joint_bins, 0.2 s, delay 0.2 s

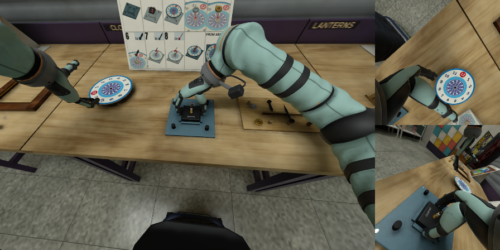R joints 92 38 -46 96 123 -93 14, 514 35 28, -12 0 -99, 1 100 0, 56, tips 13 3 105, 18 72 105, 4 71 105. L joints 124 105 -83 132 -120 95 37, 526 328 116, 89 15 -42, 42 7 91, 81, tips 13 10 103, 18 -89 104, 3 -90 105. Torso joints 81. Base. Camera 270 10 332, 54 8 -84, 10 -99 -4

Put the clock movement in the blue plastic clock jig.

128 128 128 128 128 128 128 213 128 129 128 128 128 128 128 128 128 128 128 128 128 128 128 128 255 128 128 128 128 128 128 128 128 128 128 128 128 128
